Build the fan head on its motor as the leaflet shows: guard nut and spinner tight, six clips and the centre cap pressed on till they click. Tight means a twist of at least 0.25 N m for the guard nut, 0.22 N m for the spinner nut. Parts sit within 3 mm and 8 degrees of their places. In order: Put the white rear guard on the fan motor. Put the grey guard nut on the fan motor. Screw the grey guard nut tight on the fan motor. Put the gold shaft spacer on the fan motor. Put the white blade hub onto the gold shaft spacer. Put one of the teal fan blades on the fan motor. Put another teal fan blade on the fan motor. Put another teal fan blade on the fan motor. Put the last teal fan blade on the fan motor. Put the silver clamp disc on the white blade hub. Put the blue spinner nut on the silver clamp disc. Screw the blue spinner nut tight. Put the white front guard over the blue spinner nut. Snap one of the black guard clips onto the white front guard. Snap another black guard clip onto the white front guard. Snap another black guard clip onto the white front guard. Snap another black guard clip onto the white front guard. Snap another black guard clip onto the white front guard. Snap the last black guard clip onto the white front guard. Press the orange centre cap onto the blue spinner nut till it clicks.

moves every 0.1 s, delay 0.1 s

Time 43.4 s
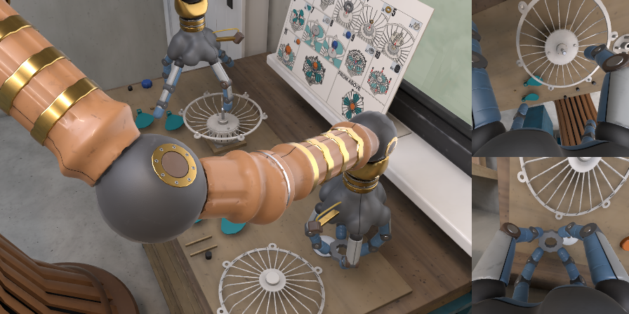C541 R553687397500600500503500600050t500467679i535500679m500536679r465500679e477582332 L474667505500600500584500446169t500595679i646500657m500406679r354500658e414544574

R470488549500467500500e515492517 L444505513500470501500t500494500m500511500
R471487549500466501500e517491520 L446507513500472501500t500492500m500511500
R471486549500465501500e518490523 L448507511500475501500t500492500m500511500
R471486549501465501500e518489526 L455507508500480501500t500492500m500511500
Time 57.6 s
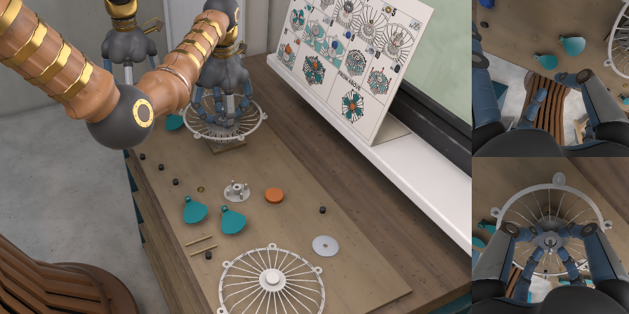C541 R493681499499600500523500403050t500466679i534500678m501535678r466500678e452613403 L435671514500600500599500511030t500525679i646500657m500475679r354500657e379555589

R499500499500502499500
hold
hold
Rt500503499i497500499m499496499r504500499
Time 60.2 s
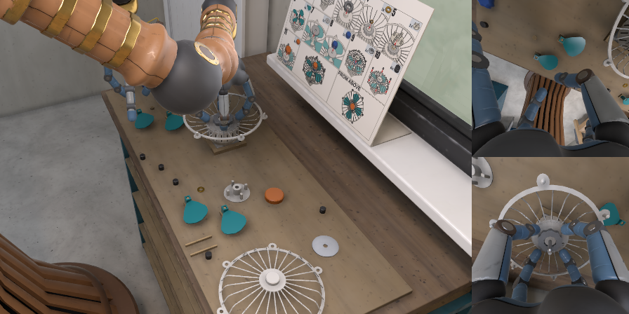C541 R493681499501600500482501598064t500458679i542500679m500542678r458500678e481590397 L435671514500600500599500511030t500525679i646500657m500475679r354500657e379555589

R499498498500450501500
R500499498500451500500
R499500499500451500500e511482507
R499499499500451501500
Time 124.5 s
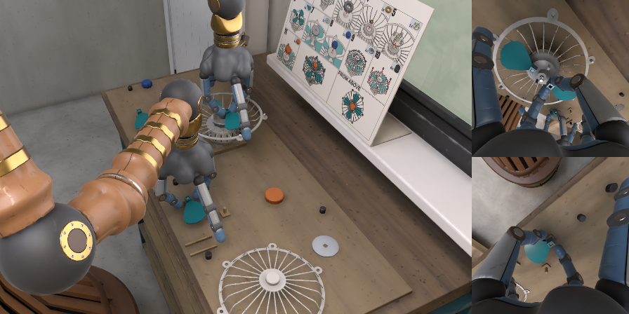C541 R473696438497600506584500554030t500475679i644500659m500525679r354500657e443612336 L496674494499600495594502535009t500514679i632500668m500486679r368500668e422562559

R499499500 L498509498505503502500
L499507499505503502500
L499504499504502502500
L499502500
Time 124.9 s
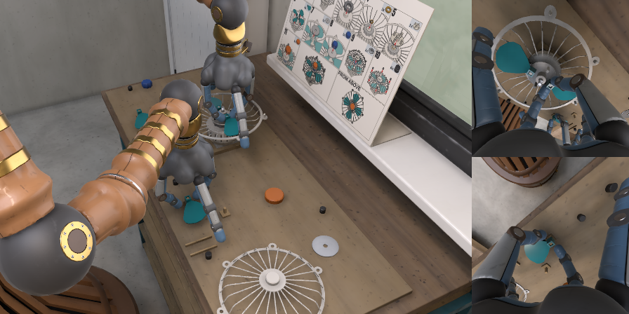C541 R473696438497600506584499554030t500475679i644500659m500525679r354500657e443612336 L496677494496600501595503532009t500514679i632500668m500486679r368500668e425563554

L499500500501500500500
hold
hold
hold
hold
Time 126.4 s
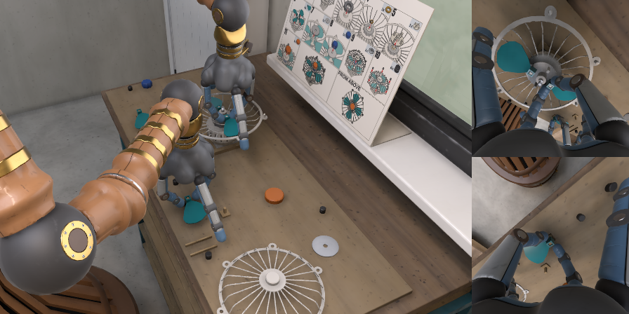C541 R473697438497600506584499554020t500481679i643500660m500521679r354500657e443612336 L496678494496600503595503532011t500515679i632500668m500485679r368500668e427562553

Rt500506500 L499498500t500503500m500498500
Rt500506499m500494499 L499495500t500505500i502500499m500495500r498500499
R499498500t500501499m500494499 L499491500t500505500i508500495m500495500r492500495
R499492500m500497500 L498488501i510500492r490500492
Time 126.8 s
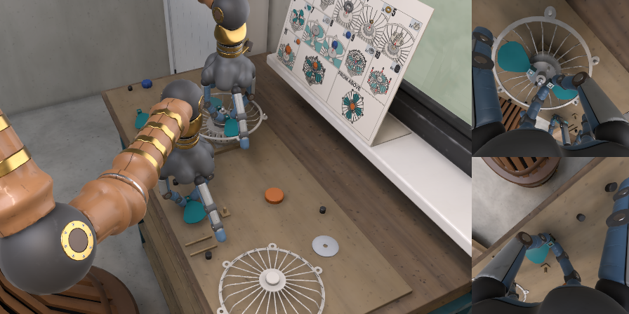C541 R473697438497600506584499554010t500486680i643500660m500516679r354500657e443612336 L496676494496600503595503532018t500519679i633500668m500482679r367500668e427562553

R500486500t500505497i502500498m500495497r502500501 L498488502i509500492r491500492
R500485500t500509496i498500502m500493495r507500506 L499492501i505500495r495500495
R499487498i494500505r508500506 Li506500494r497500498
R499492498t500506497i493500505r508500506 Li507500494
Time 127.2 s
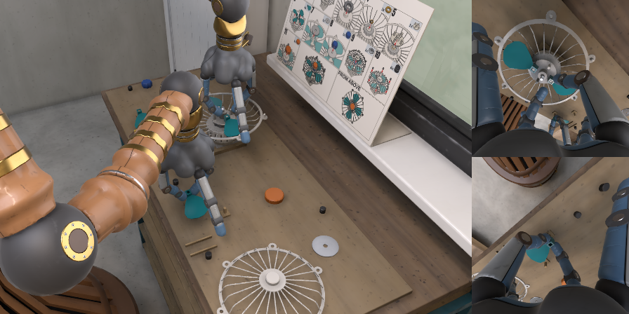C541 R473691438497600506584499554008t500487679i641500662m500515679r358500660e443612335 L496672494496600503595503532023t500522678i639500664m500479679r361500664e427560555

R499497499i494500505m499492496r508500506 L498500500r496500497
Ri496500503r508500505 Lr495500495
Rt500505498m499491496r508500505 Li505500496
Rr508500505 L498497501t500503500m500496500r496500496
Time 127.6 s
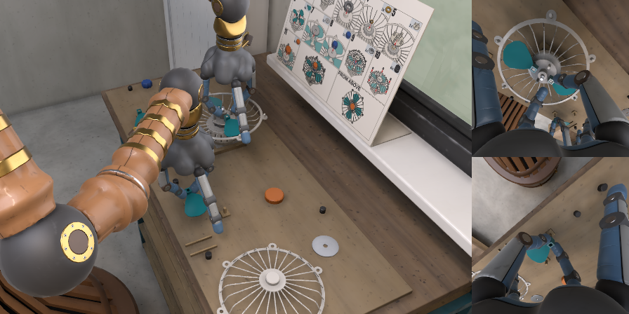C541 R473690438497600506584499554008t500488679i632500669m500515679r368500668e444611335 L496673494496600503595503532023t500522678i643500660m500479679r358500661e427560555

L494488503i502500498r497500497
R499498501i500500499r505500503 L487480507500499500500r497500497
R502491507500495499500r505500503 L472483514500498500500
R505483516500488499500r505500503 L457491521501497500500r497500497
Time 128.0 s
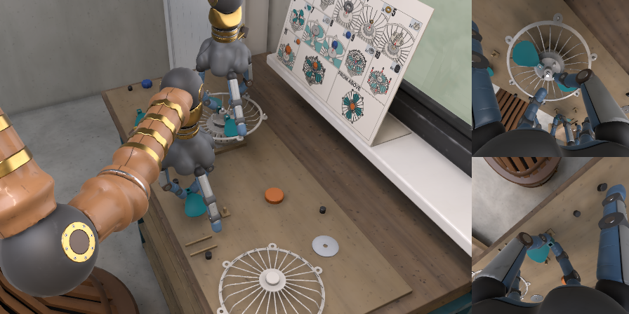C541 R473689438497600506584499555008t500487679i630500670m500515679r375500672e444611335 L492667496496600503594503533030t500525678i646500658m500475678r360500663e425557558

R509476527500482498500 L447501527501497500500r497500497
R512474536500477497500 L444509530501497500500r497500497
R513475540500474497500e531493537 L446515528501496501500r497500497
R514477540501473498500e531490538 L450517525500496501500r496500496
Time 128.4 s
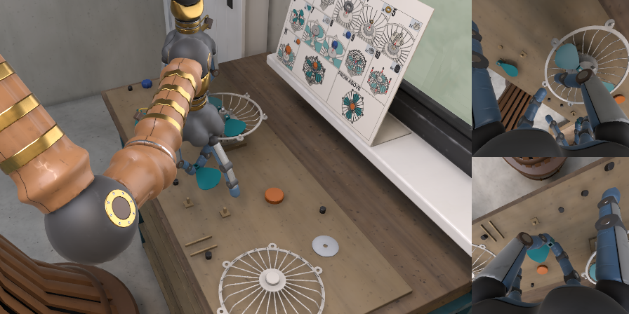C541 R479679451498600505563497577008t500487679i626500673m500515679r379500674e455608344 L470669508497600505593501537030t500525678i646500658m500475679r362500665e409555573

R515479541501471498500e528491540 L450519525501497501500
R517480543501469497500e522493545 L446522527501497500500r494500495
R517482546501468496500e527486546 L446525525501497500500
R516482548501467496500 L450527523501497500500
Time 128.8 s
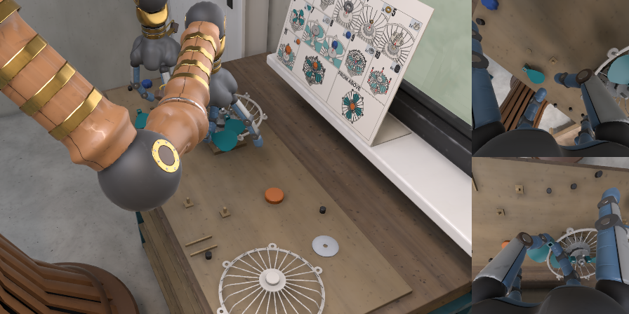C541 R486670470498600505522496597008t500487680i626500673m500515679r379500674e467605362 L447678520497600505591501542030t500525678i646500658m500475679r363500665e390557583

R517485550501468497500 L461525517501497500500r495500495
R519489550501469497500 L474521510r495500496
R519498544501472497500 L486513504
R516508535501477497500 L495504501r497500497
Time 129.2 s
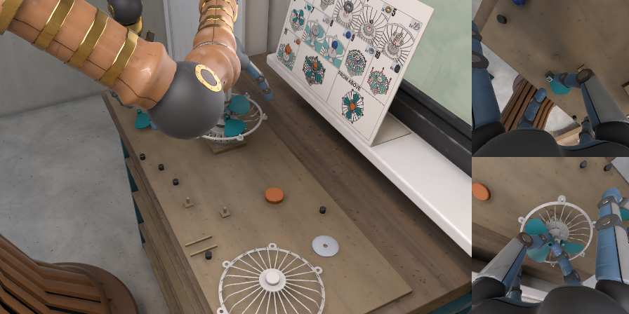C541 R494665493500600504473497596008t500487680i626500673m500515679r379500674e482592383 L432689527497600506589500545030t500525678i646500658m500475679r360500663e376561587

R511515521501483498500 Lr495500496
R505519508501490498500 Lr496500496
R502516499501495499500 Lr495500496
R500508497 Lr495500496
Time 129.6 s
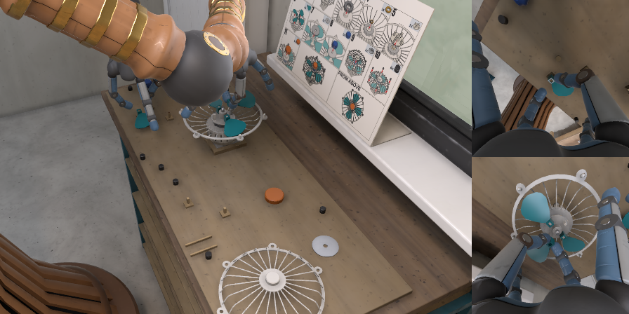C541 R498672502501600503452498588008t500487680i626500673m500515679r379500674e484587396 L432689527497600506589500545030t500525678i646500658m500475679r358500661e375562587

Lr495500496
R500500498501501499500 Lr498500498
hold
hold
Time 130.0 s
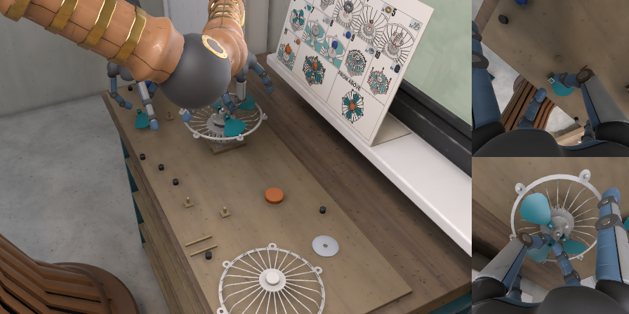C541 R498673501502600504452497587008t500487680i626500673m500515679r379500674e484588395 L432689527497600506589500545030t500525678i646500658m500475679r354500658e375562587

Ri506500496m500491495
hold
R500499497 L500499498
hold
hold
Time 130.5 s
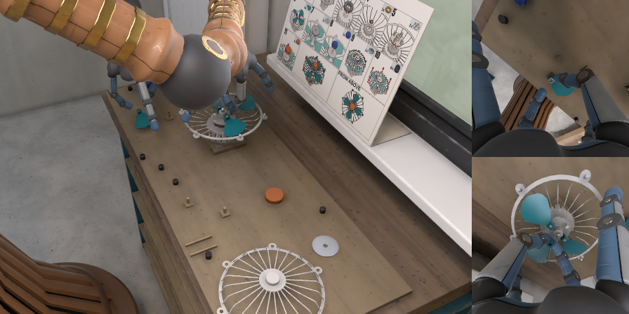C541 R498673501502600504452497588008t500487680i628500671m500515679r379500674e484588395 L432689527497600506589500545030t500525678i646500658m500475679r354500658e375562587

L499501498
R499499499499500499500e503495506 L499507499500501500500
R499499500498500497500t500505497i504500497m500493496r499500499 L499514500500502500500
Ri505500497r497500499 L500515500
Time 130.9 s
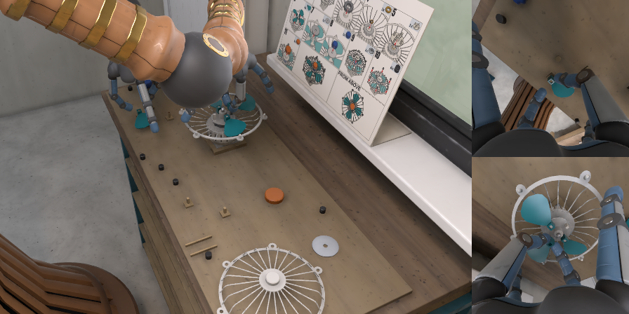C541 R499673501503600503452499588008t500487680i629500671m500515679r379500674e484587395 L432692527497600506590500544030t500525678i646500658m500475679r354500658e375563587

R499500500499499499500i505500496r496500498 L500512499
R500503499t500504498i505500496r496500498 L500506499
R500506498499500501500
R500507498498501503500i498500501m500494497r498500499
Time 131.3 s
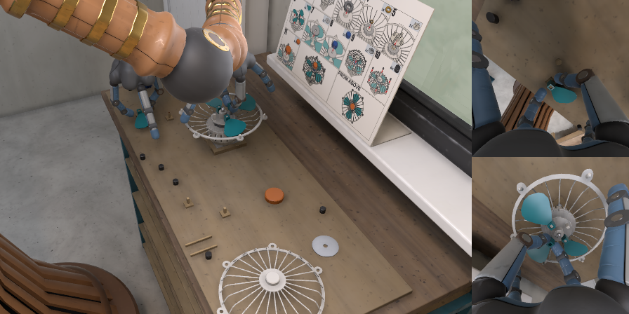C541 R499674501505600502451501587008t500487679i633500668m500515679r375500672e485587397 L432696528497600506590501544030t500525678i646500658m500475679r354500658e376566585

R500507500498501505500
R501505500498500505500i496500502r498500499
R501503499498500504500i497500502
R500501499
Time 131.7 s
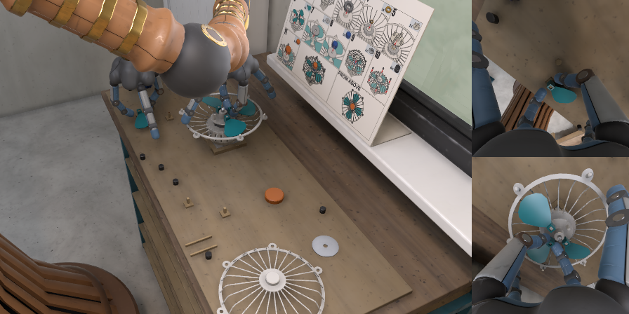C541 R499677501498600499452500588008t500487680i631500669m500515679r373500671e484587401 L432696528497600506590500544030t500525678i646500658m500475679r354500658e376566585

hold
hold
Rm499494497r499500499
hold
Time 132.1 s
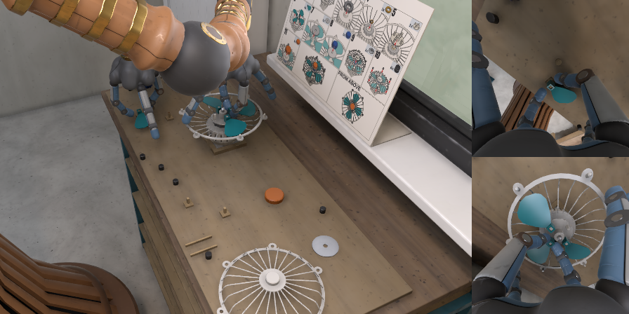C541 R499678501497600498452501588008t500487680i629500670m501515679r372500671e484586402 L432696527497600506590500544030t500525678i646500658m500475679r354500658e376566585

hold
hold
hold
hold
Rt500503499m500496498 L499500497t500496500m500504500
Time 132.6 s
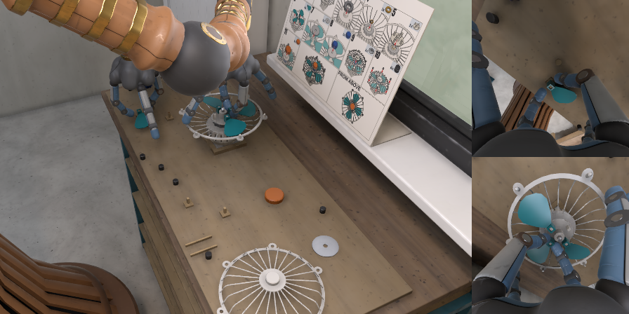C541 R499678501497600498452501588008t500487680i629500670m500515679r372500670e484586402 L432696528497600506590500544030t500525678i646500658m500475679r354500658e376566585

R500498499t500501500m500499500 L499501496
Rt500499500m500501500 L499500496t500496500m500505500
Rt500498500m500502500 Lt500496500m500505500
Rt500498499m500502499 Lt500496500m500505500
